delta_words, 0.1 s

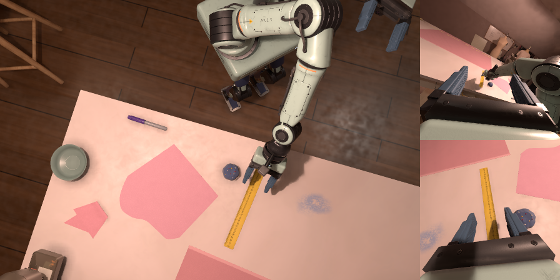R 145 1050 -30, -28 70 -65, -92 0 40, 63. L 414 786 338, -40 3 -92, -87 -33 37, 94. Camera 2025, 0 99 10, 100 0 0

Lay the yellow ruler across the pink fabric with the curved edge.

R right 5 down 40 near 5 tipaway 1 L right 0
